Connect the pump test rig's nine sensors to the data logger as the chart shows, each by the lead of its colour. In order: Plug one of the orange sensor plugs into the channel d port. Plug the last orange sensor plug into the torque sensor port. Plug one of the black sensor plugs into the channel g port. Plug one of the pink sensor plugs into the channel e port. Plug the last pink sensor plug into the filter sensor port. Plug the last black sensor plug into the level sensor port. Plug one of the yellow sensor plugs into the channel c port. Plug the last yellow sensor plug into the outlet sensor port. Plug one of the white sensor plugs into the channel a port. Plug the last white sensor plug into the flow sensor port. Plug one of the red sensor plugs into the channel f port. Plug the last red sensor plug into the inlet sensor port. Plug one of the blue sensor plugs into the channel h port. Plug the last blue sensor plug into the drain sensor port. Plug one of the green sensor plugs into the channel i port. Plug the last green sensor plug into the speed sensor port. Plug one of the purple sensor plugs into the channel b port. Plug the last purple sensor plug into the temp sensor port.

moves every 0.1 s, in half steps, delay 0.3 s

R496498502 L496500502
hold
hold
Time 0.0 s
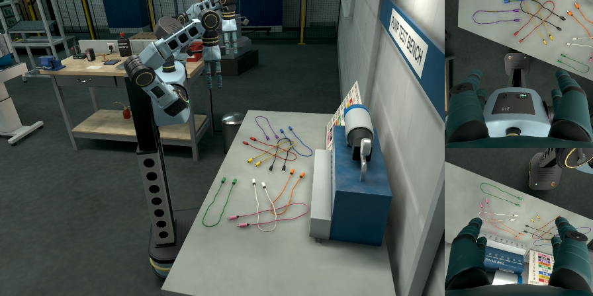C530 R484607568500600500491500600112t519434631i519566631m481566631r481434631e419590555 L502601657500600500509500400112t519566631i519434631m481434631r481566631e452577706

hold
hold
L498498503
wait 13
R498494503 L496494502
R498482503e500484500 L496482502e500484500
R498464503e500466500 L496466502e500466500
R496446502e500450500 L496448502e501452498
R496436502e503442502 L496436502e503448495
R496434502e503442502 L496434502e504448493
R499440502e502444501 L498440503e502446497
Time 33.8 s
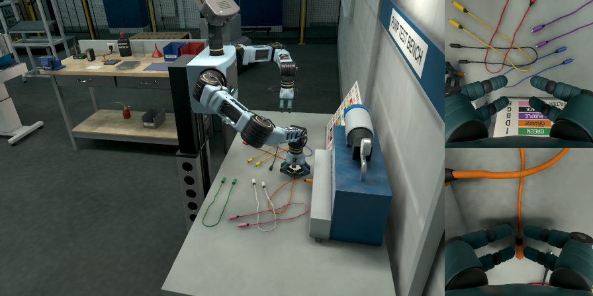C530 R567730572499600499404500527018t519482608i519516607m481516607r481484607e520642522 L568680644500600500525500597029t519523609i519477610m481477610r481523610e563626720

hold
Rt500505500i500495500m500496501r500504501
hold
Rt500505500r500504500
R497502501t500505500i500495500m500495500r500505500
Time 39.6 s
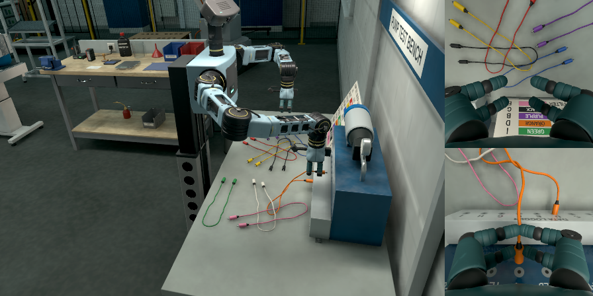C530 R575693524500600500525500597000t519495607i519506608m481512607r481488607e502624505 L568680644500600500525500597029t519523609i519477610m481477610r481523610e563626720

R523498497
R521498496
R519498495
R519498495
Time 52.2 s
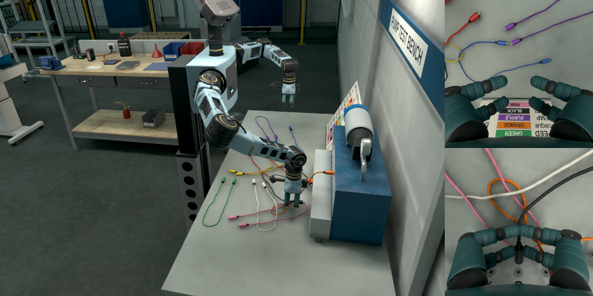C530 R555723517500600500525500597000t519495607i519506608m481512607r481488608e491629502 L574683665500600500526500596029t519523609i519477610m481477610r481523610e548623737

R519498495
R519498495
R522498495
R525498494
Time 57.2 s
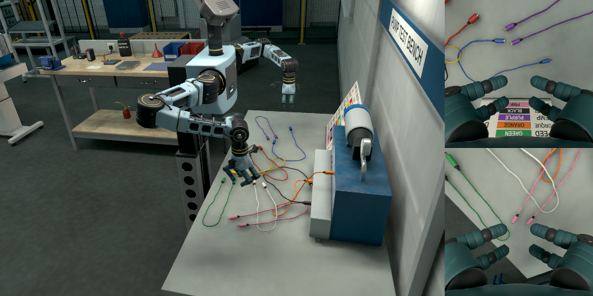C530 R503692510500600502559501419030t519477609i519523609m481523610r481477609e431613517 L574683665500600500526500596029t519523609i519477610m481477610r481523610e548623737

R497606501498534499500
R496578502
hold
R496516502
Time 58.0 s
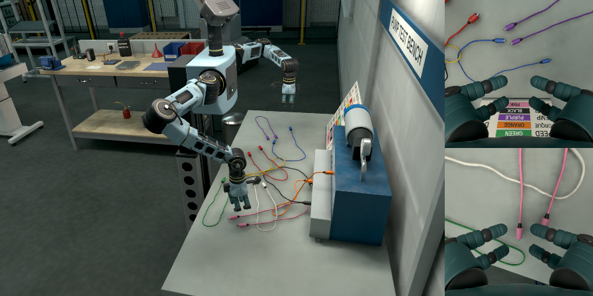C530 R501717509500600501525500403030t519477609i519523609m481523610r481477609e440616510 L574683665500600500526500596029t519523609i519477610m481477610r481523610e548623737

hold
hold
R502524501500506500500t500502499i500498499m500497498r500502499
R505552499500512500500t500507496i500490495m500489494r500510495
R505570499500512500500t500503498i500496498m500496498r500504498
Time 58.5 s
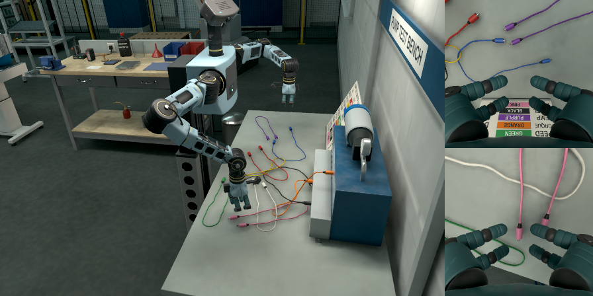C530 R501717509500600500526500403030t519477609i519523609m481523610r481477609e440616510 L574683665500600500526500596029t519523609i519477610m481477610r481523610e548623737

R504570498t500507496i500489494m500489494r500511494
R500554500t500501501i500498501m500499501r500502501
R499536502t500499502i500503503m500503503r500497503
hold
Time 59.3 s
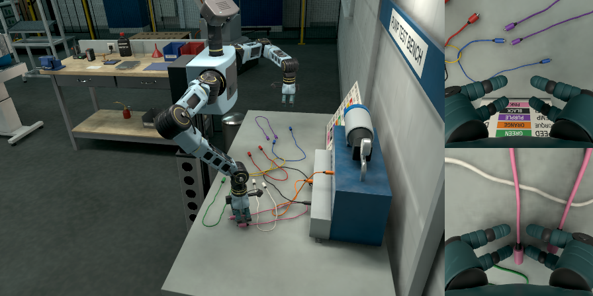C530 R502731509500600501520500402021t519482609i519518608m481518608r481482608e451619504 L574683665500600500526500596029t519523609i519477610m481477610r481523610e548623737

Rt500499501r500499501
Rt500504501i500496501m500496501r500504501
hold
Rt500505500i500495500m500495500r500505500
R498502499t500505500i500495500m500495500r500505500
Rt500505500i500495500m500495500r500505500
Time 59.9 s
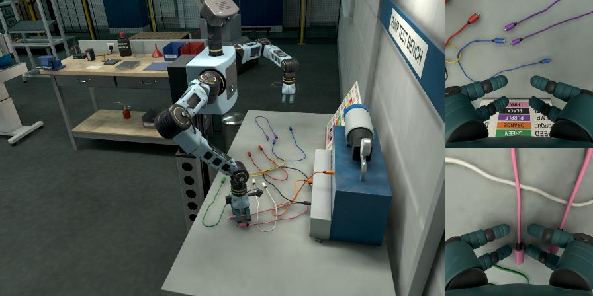C530 R502731509500600500520500402019t519483609i519518609m481517609r481483609e451619504 L574683665500600500526500596029t519523609i519477610m481477610r481523610e548623737

Rt500505500i500495500m500501500r500499500
Rt500505500i500495500r500499500
Rt500505500i500495500
Rt500505500i500495500
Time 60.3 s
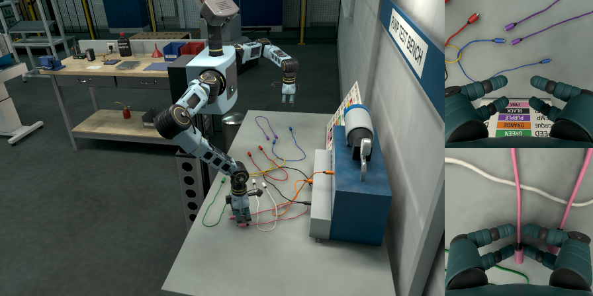C530 R502731509500600500520500402007t519489609i519512609m481513609r481486609e451619504 L574683665500600500526500596029t519523609i519477610m481477610r481523610e548623737

Rt500505500i500495500
Rt500503498i500495497m500495498r500505498
Rt500508492i500487489m500486491r500514490
Rt500513487i500480480m500480483r500520483
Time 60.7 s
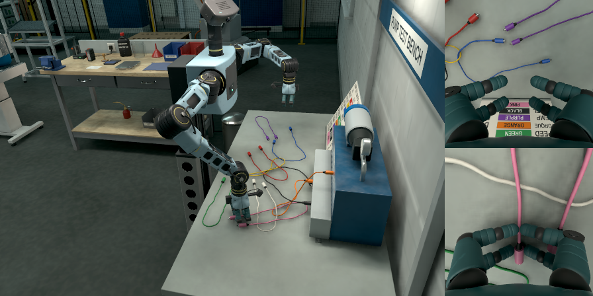C530 R502731509500600500520500402000t519493610i519509610m481515609r481485609e451619504 L574683665500600500526500596029t519523609i519477610m481477610r481523610e548623737

Rt500514486i500479479m500480481r500520481
R499488502t500513488i500481481m500481482r500520482
R498466503t500512490m500481484
R505430510
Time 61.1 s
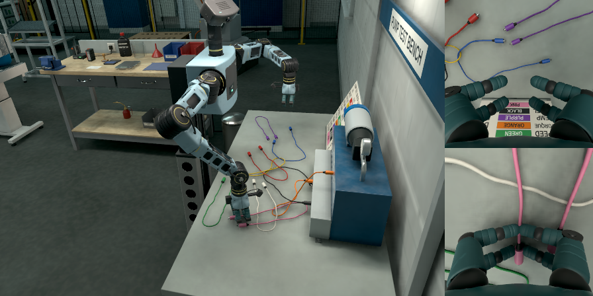C530 R502731509500600500520500402000t519495607i519506608m481512607r481488608e451619504 L574683665500600500526500596029t519523609i519477610m481477610r481523610e548623737

R515390521r500519483
R525370532
R530372539500500500500i500482482m500481483
R524402533
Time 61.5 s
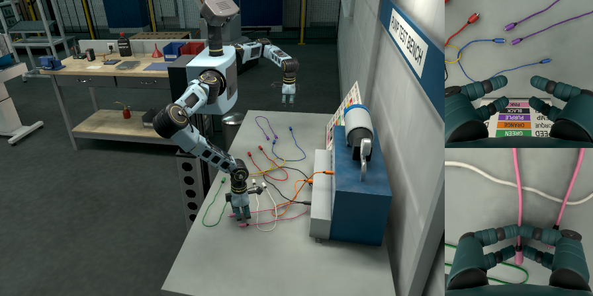C530 R503727510500600501520500402000t519496607i519506607m481512607r481488608e448618506 L574683665500600500526500596029t519523609i519477610m481477610r481523610e548623737

R515442521500500500500
hold
hold
hold
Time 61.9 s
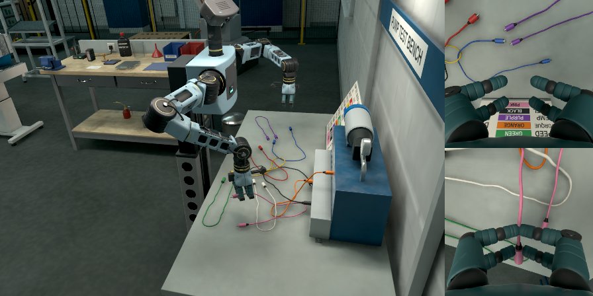C530 R507706515501600500520500402000t519496607i519506607m481512607r481488608e439614510 L574683665500600500526500596029t519523609i519477610m481477610r481523610e548623737

hold
R513488510500486500500
R527476516500470500500
R544464524500450500500
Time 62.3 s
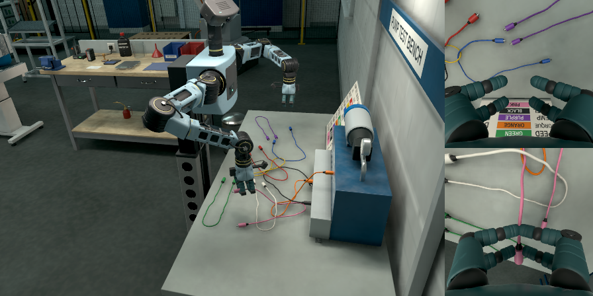C530 R508704516501600500520500402000t519496607i519506607m481512607r481488608e439614510 L574683665500600500526500596029t519523609i519477610m481477610r481523610e548623737

R553458527500436500500
R559458531500426500500
R556460531500420500500
R551464535500418500500
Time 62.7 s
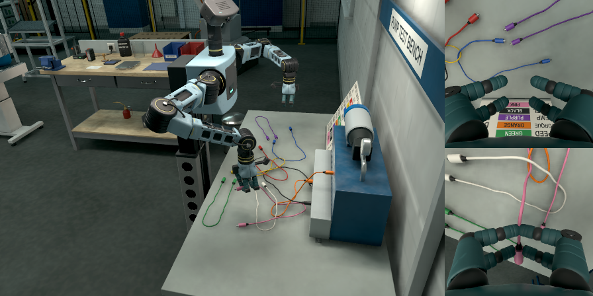C530 R512700518501600500537500407000t519496607i519506607m481512607r481488608e444615508 L574683665500600500526500596029t519523609i519477610m481477610r481523610e548623737

R544468540500418500500
R536472545500418500500
R532476547501418498500
R529484548501418498500
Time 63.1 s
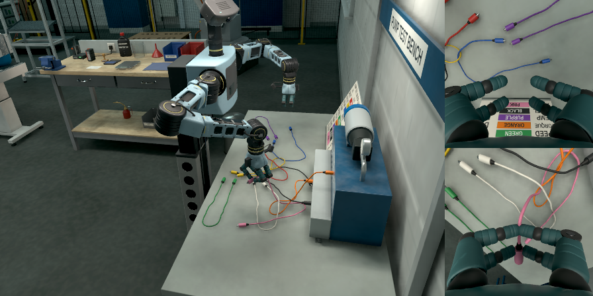C530 R522694523500600500574500432000t519496607i519506607m481512607r481488608e452616504 L574683665500600500526500596029t519523609i519477610m481477610r481523610e548623737

R528490547500418500500
R524498545500418500500
R524504542500418500500
R522512541501418498500
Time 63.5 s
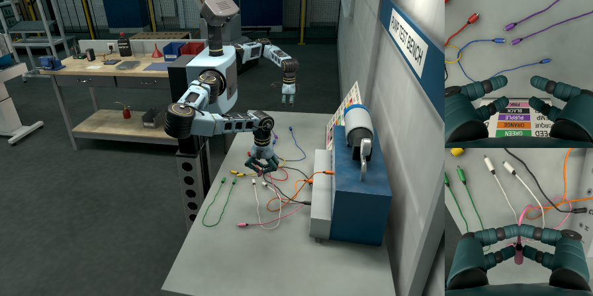C530 R527691531500600501596500473000t519496607i519506607m481512607r481488608e460618502 L574683665500600500526500596029t519523609i519477610m481477610r481523610e548623737

R522518537501418498500
R523526532501418498500e552510494
R523532528500418500500e556508496
R524538522500418500500
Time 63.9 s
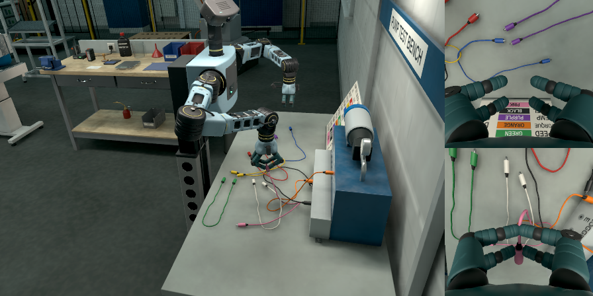C530 R532692538500600500598500520000t519496607i519506607m481512607r481488608e468620500 L574683665500600500526500596029t519523609i519477610m481477610r481523610e548623737

R527542516500418500500
R532546512501418498500
R539550509499418497500
R547556503499420497500
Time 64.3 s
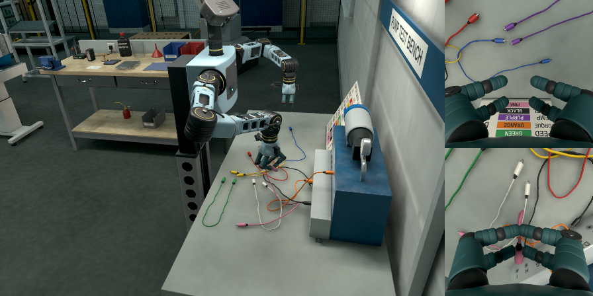C530 R536697542499600500578500562000t519496607i519506607m481512607r481488608e477621500 L574683665500600500526500596029t519523609i519477610m481477610r481523610e548623737

R557562499499424497500
R575576496501446498500
R587584491
R583578489
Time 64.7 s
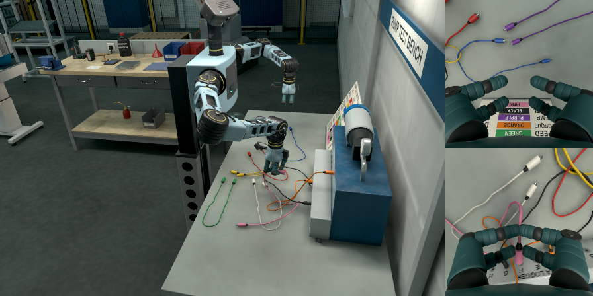C530 R543706544500600500542500591000t519496607i519506607m481512607r481488608e486625501 L574683665500600500526500596029t519523609i519477610m481477610r481523610e548623737

R568562487499498497500
R543536491
hold
hold
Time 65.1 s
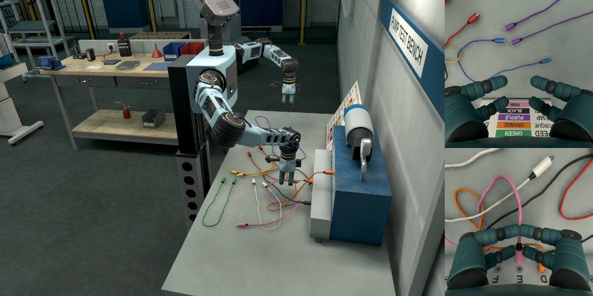C530 R554718543499600501525499597000t519496607i519506607m481512607r481488608e497630504 L574683665500600500526500596029t519523609i519477610m481477610r481523610e548623737

R498500499498500499500
hold
hold
hold
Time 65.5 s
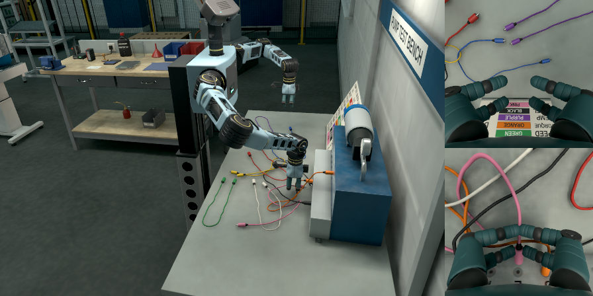C530 R560722542500600501525499597000t519496607i519506607m481512607r481488608e501632506 L574683665500600500526500596029t519523609i519477610m481477610r481523610e547623737

hold
hold
R509500496
R521500492
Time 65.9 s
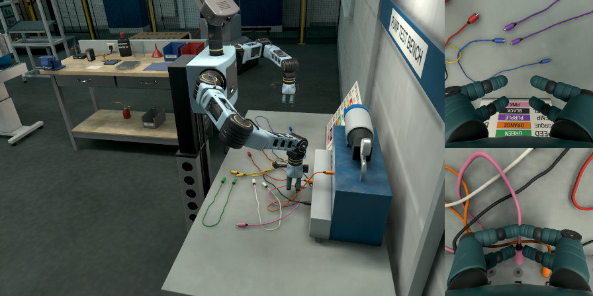C530 R560722541500600500524500597000t519496607i519506607m481512607r481488608e501632507 L574683665500600500526500596029t519523609i519477610m481477610r481523610e548623737

R527500490e521496508
R524500491
R521498492
R519498495
R519498495
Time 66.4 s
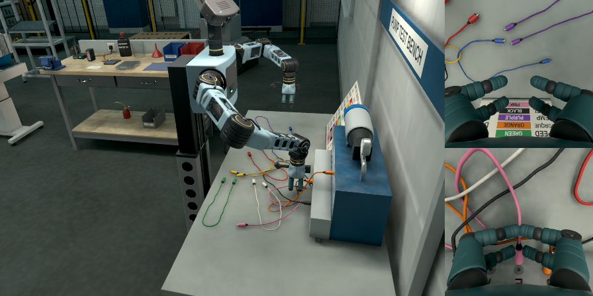C530 R563723541500600500524500597000t519496607i519506607m481512607r481488608e503632507 L574683665500600500526500596029t519523609i519477610m481477610r481523610e548623737

R520498493
R523498493
R526498492
R524500491
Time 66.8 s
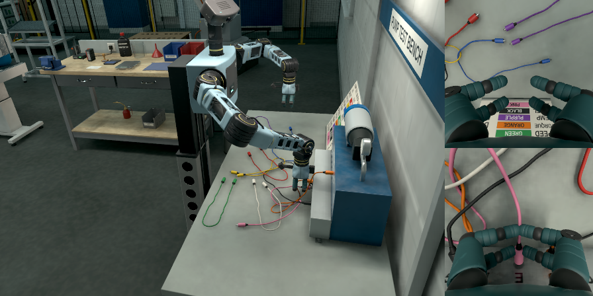C530 R566723540500600500524500597000t519496607i519506607m481512607r481488608e506632509 L574683665500600500526500596029t519523609i519477610m481477610r481523610e548623737

R517500494
R504498498
R496498500
R493498500
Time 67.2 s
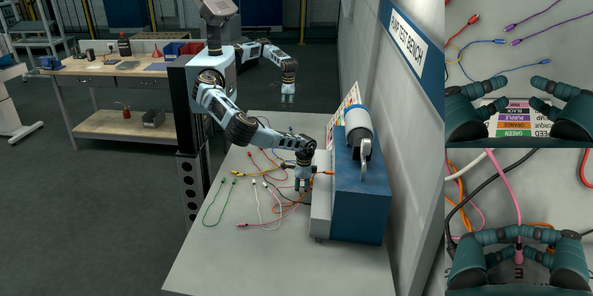C530 R568723539500600500524500597000t519496607i519505607m481512607r481488608e507633510 L573683665500600500526500596029t519523609i519477610m481477610r481523610e548623737

R495498501500500500500
hold
hold
hold
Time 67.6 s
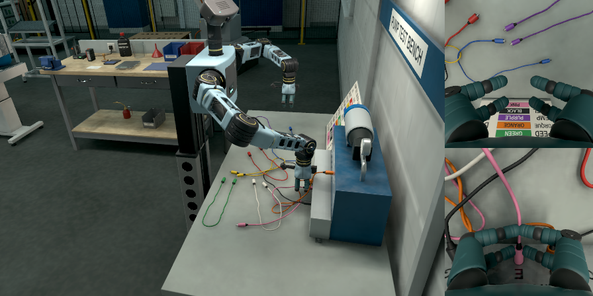C530 R568723539500600500524500597000t519496607i519505607m481512607r481488608e507633509 L574683665500600500526500596029t519523609i519477610m481477610r481523610e548623737

hold
Rt500509491i500485485m500483486r500517485
Rt500499497i500496494m500493494r500508493
Rt500488501i500511500m500506500r500495500
Rt500486502i500517502m500511502r500490501
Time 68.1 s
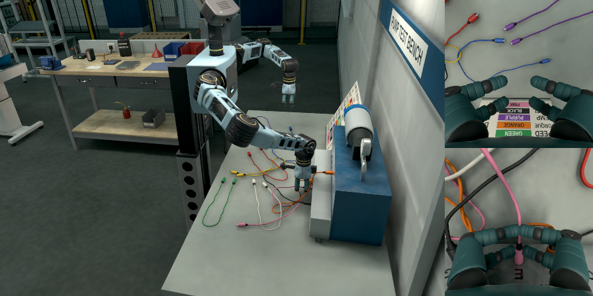C530 R568723539500600500524500597000t519496607i519506607m481512607r481488608e506632509 L574683665500600500526500596029t519523609i519477610m481477610r481523610e548623737

Rt500483503i500519503m500511502r500489502
Rt500490501i500516502m500510502r500489501
Ri500506501m500504501r500492501
Ri500501500m500501500
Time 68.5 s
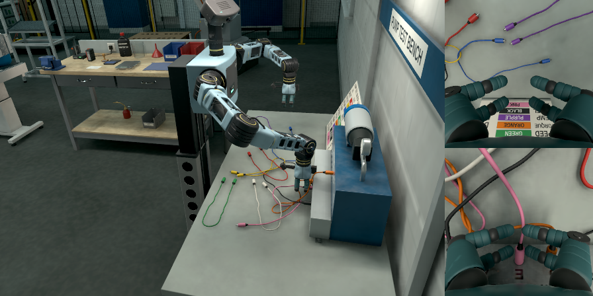C530 R568723539500600500524500597020t519482609i519518608m481520609r481481609e506632509 L574683665500600500526500596029t519523609i519477610m481477610r481523610e547623737

R493484500t500501500i500498500m500499500
R484458504
R459430510500504500500m500499500r500499500
R429412521500510500500i500499500r500501500
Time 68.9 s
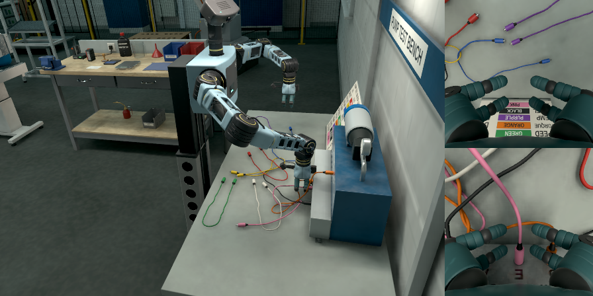C530 R568722539500600500524500597031t519477609i519524609m481524609r481475609e506632509 L574683665500600500526500596029t519523609i519477610m481477610r481523610e548623737

R403412530500528500500r500502500
R394422537502550501500
R396438540501570503500r500502500
R406450539501580503500
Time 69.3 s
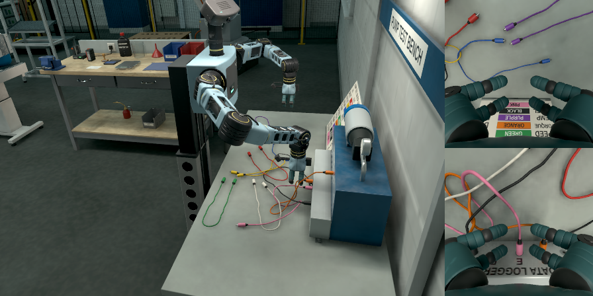C530 R559710542501600500529500596029t519478609i519523609m481523609r481475609e497627504 L574683665500600500526500596029t519523609i519477610m481477610r481523610e547623737

R418460535501584503500e454482491
R426466526501586503500
R437472509501586503500
R443478487501586503500
